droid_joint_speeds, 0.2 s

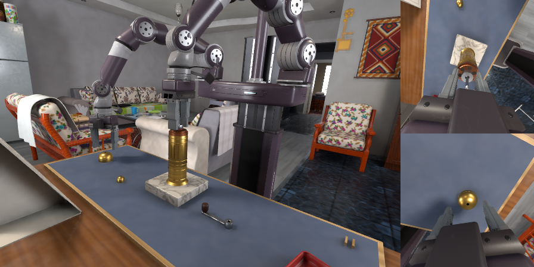R joints 24 68 9 75 2 28 -54, 491 -366 76, 0 0 -100, 49 -87 0, 72. L joints -25 35 25 79 -1 40 -57, 468 13 222, 0 0 -100, -99 -13 0, 41. Torso joints 810. Base. Camera 894 413 344, -78 -58 -25, -61 79 5

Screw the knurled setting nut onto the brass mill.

[0.00, 0.00, 0.00, 0.00, 0.00, 0.00, 0.00, 0.24, 0.00, -0.01, 0.01, 0.00, -0.01, -0.01, 2.04, 0.57, 0.000, 0.000, 0.000, 0.00]
